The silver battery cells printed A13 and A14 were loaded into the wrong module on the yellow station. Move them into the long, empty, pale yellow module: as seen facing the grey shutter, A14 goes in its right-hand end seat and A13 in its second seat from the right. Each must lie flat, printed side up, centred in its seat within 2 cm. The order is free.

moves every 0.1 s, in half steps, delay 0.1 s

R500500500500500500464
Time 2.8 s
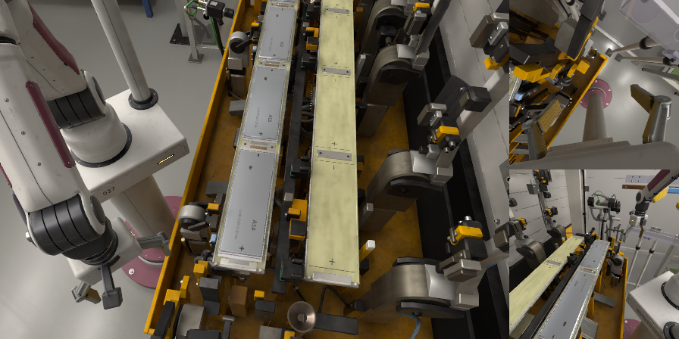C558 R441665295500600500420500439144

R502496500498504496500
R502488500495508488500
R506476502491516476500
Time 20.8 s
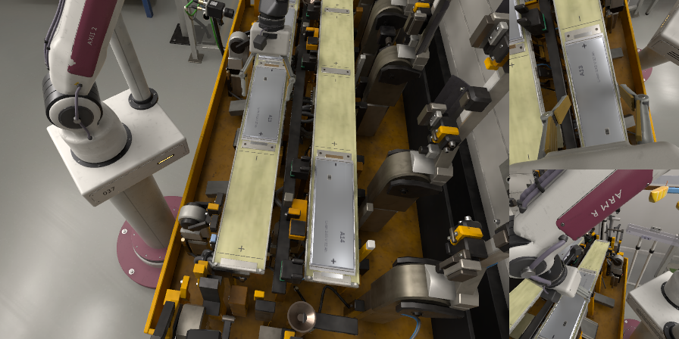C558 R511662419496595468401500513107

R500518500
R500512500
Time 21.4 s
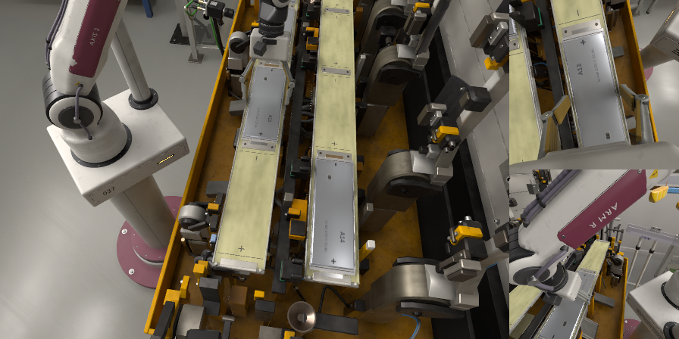C558 R511665419496595468401500513108

hold
R500500500500500500472
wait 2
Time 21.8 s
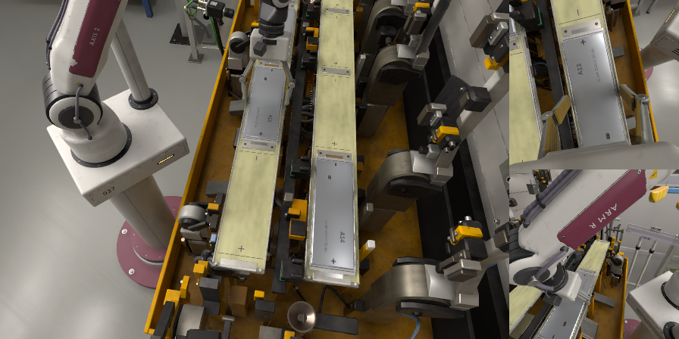C558 R511665419496595468401500513108

hold
hold
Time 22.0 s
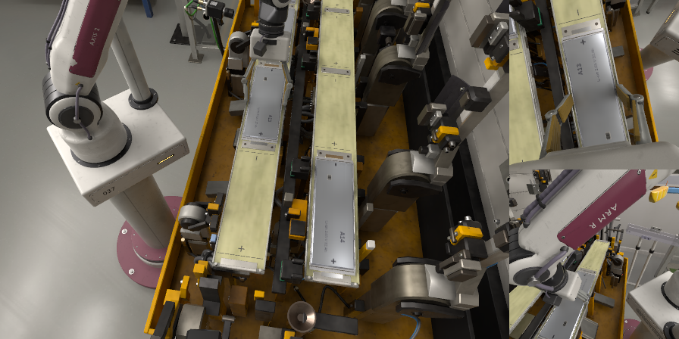C558 R511665419496595468401500513091

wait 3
R500494500
R500486500
R500470500
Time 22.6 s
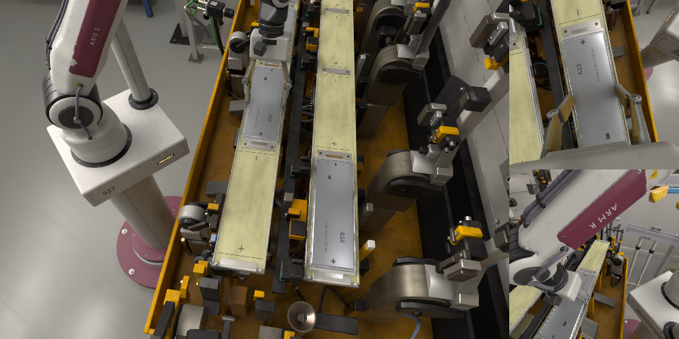C558 R511665419496595468401500513091

R500458500
R500456500
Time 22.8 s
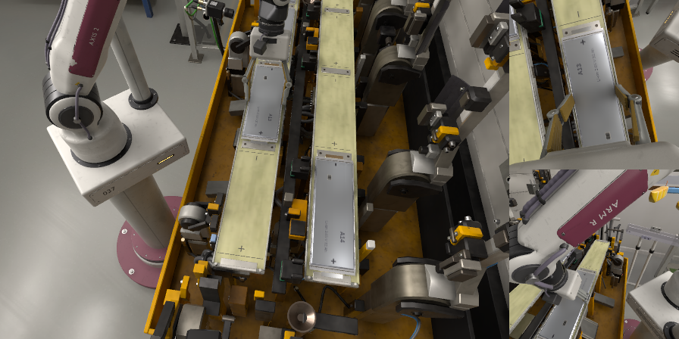C558 R511664419496595468401500513091

R502462500
R500474500
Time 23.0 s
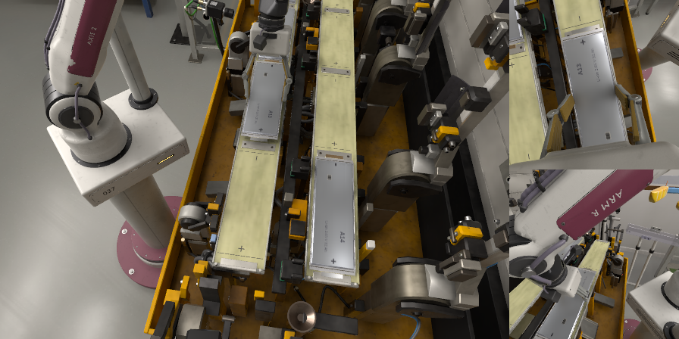C558 R511660419496595468401500513091

hold
R500492500
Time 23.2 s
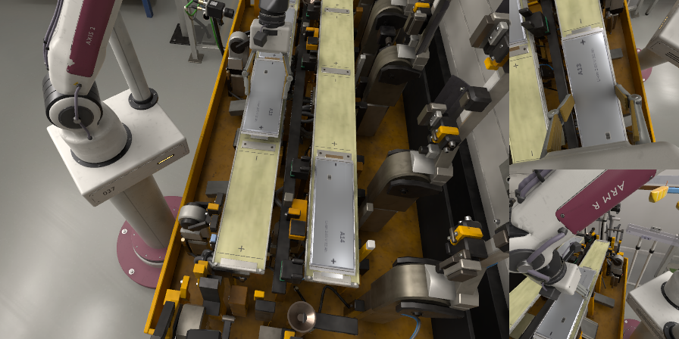C558 R511658419496595468401500513091

hold
hold
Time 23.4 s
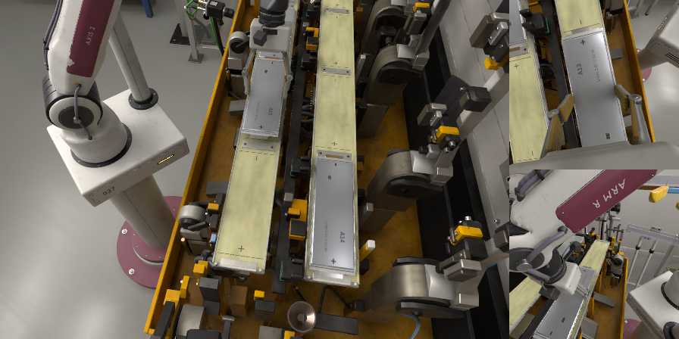C558 R511658419496595468401500513091

hold
R504486500
R514474499
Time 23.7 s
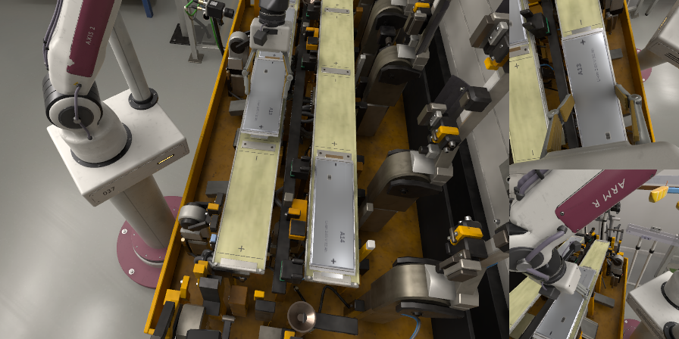C558 R511658419496595468401500513091

R544462496
R578456490
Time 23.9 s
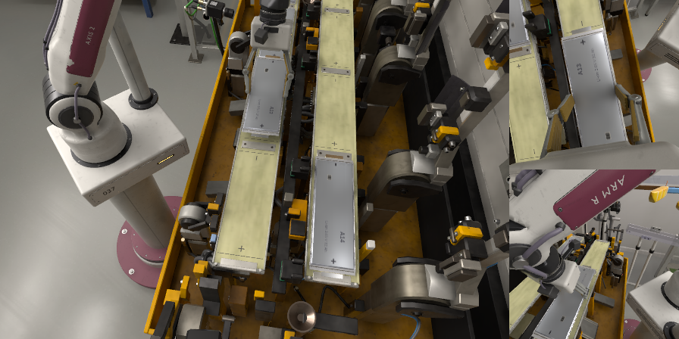C558 R512656419496595468401500513091

R609466485
R629478482
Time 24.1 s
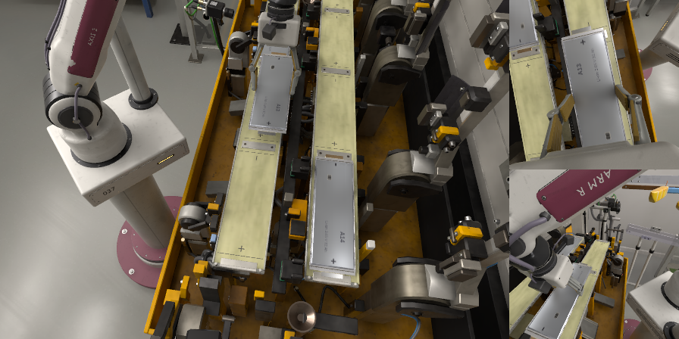C558 R518653418495595468401500513091

R635490482
R633496482
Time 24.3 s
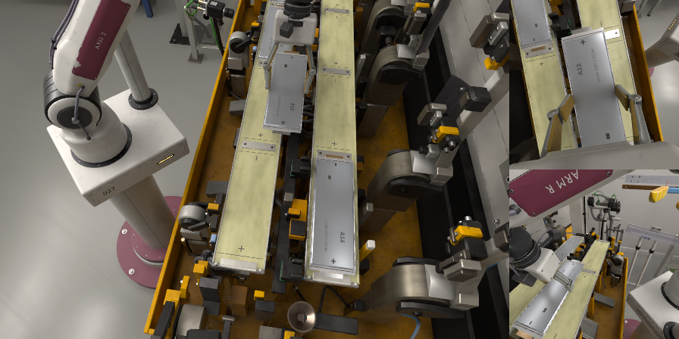C558 R528651417495595468401499513091

R623498482
R613498485
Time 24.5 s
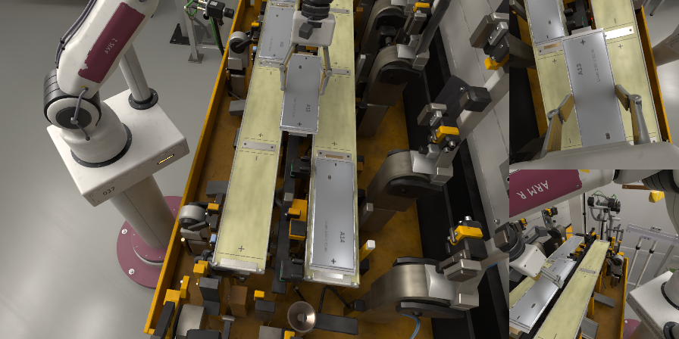C558 R538651416495595468401499513091

R599500485
R590504488
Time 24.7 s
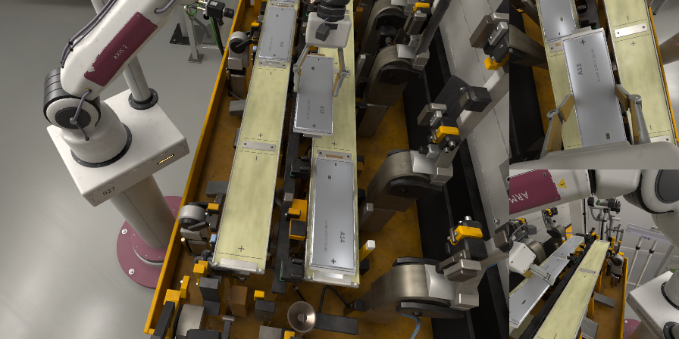C558 R546651415495595468401499513091

R576516490
R564530491
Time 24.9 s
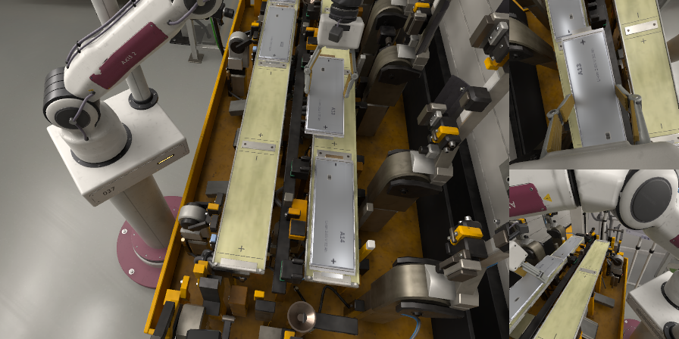C558 R553651414495595468401500513091

R546544494
R530554497
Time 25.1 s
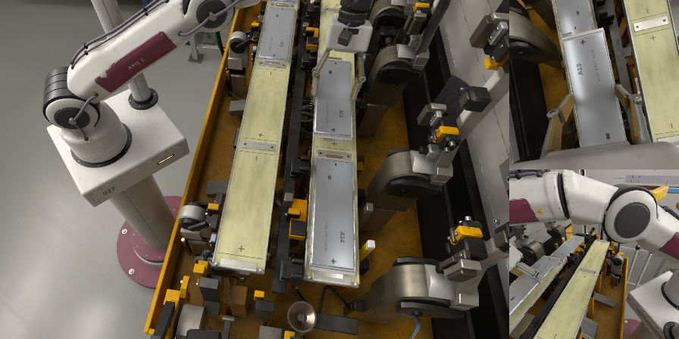C558 R558654413496595468401500513091

R516556497
R508554500
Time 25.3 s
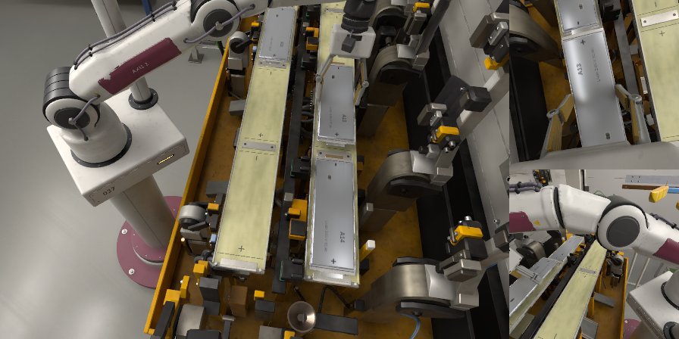C558 R560658413496595468401500513091

R502542500
R500530500
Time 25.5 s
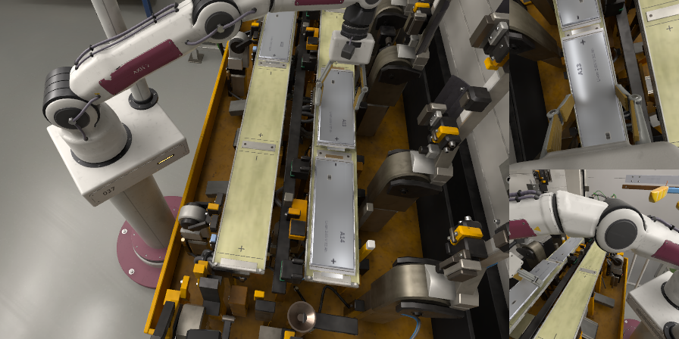C558 R561662412496595468401500513091

R500516500
hold
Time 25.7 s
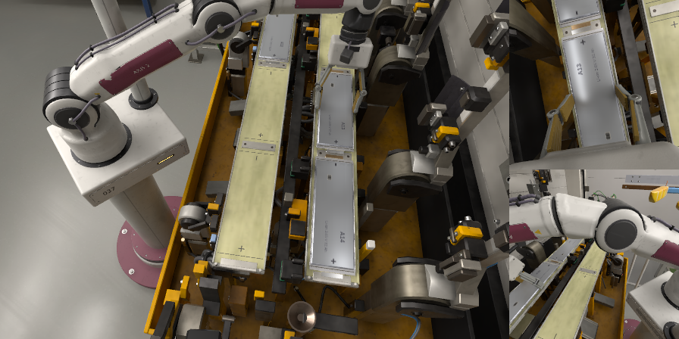C558 R561665412496595468401500513091

hold
hold
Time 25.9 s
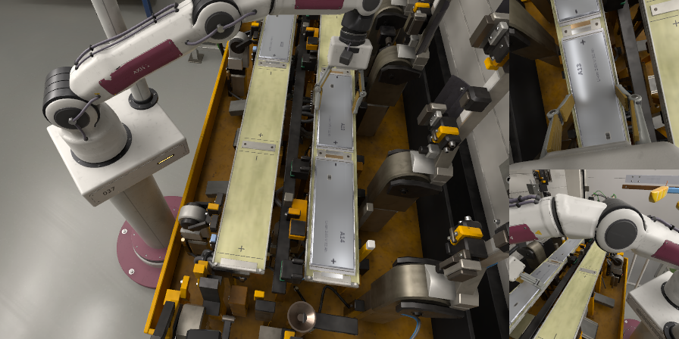C558 R561665412496595468401500513091

R500502500500500500516
hold
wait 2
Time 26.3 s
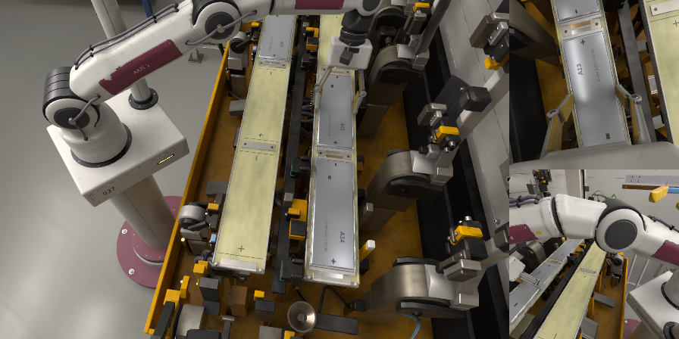C558 R561665412496595468401500513094

hold
hold
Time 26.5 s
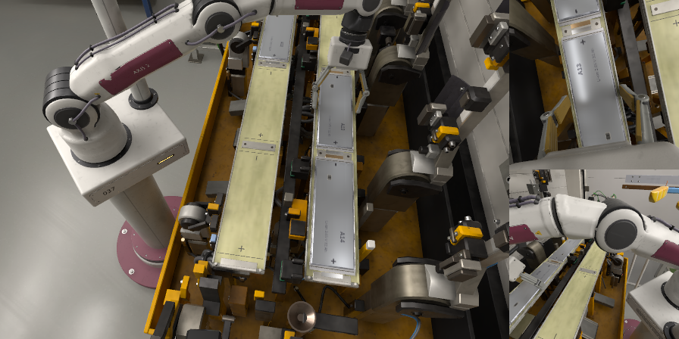C558 R561666412496595468401500513107

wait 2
R500486500
R498468502
R490440502
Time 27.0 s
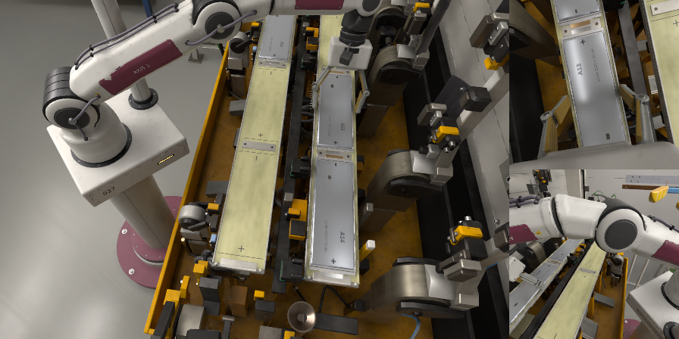C558 R561666412496595468401500513108

R480420503
R460418506
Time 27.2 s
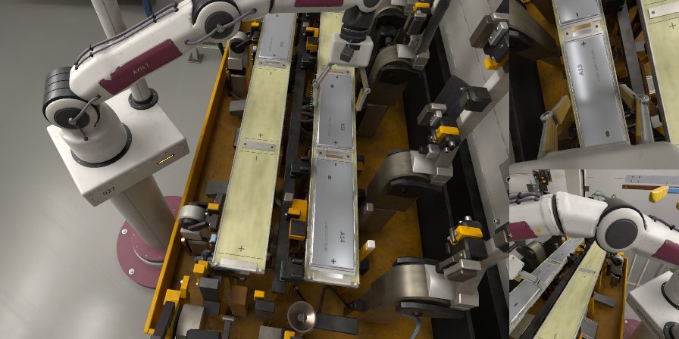C558 R561662413496595468401500513108

R444428507
R434448509
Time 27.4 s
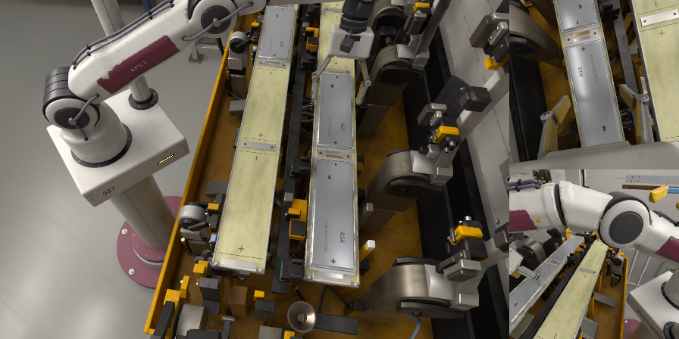C558 R559656413496595468401500513108

R434464509
R444480507
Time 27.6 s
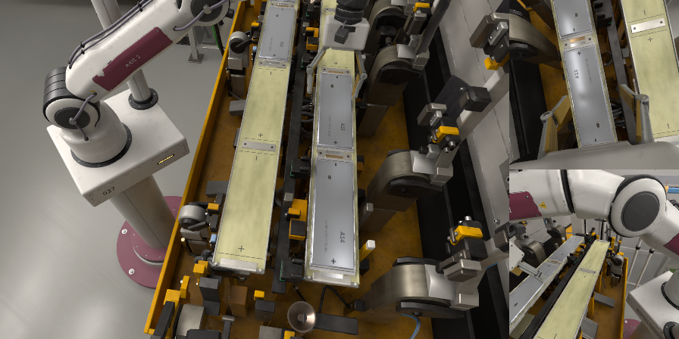C558 R554651414496595468401500513108

R458488504
R474496503
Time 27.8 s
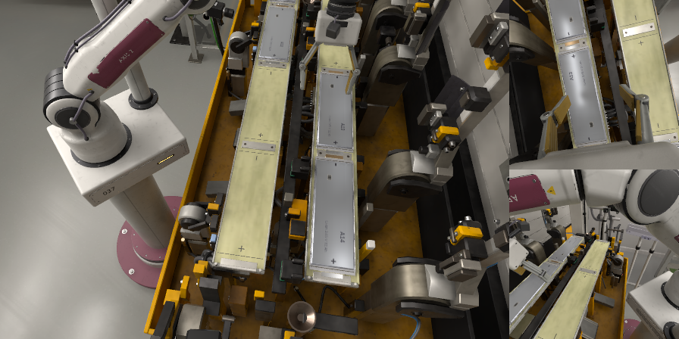C558 R549649414496595468401501513108

hold
hold
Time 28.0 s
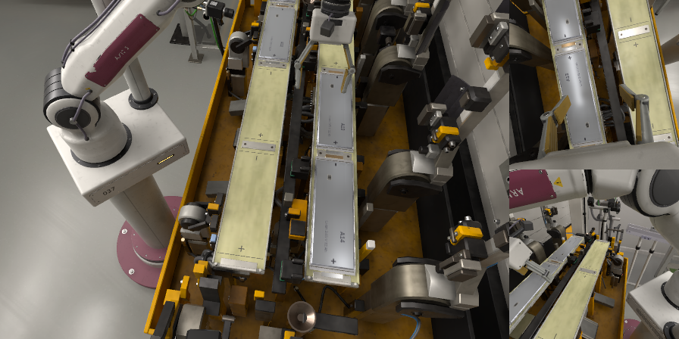C558 R547648414496595468401501513108

hold
hold
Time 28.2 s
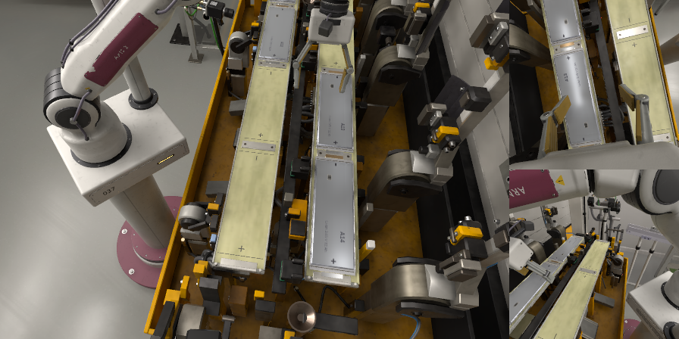C558 R546648415496595468401500513108

hold
hold
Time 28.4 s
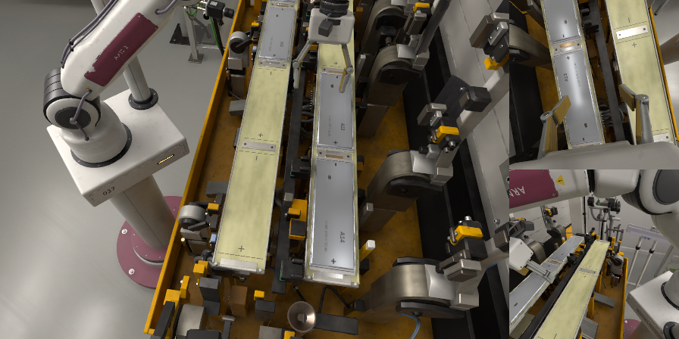C558 R546648415496595468401500513108

hold
hold
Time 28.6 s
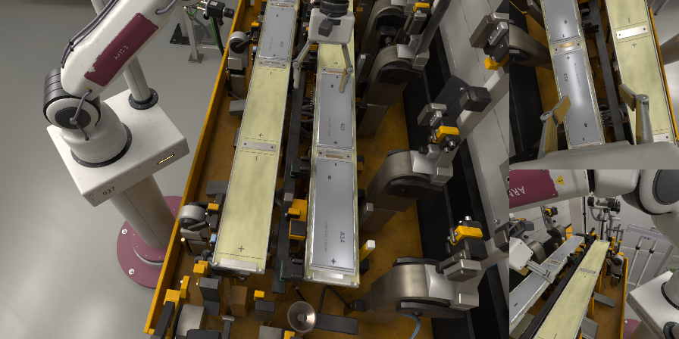C558 R546648415496595468401500513108

hold
hold
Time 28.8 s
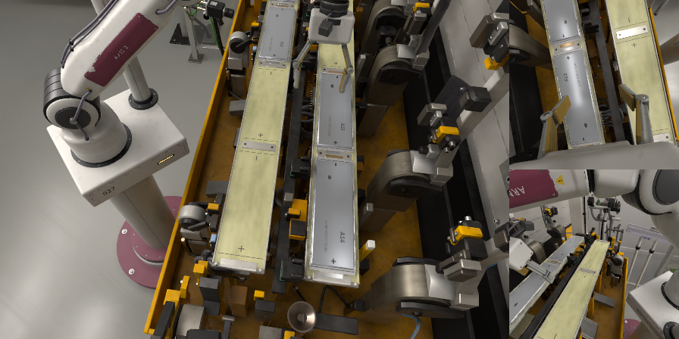C558 R546648415496595468401500513108

done
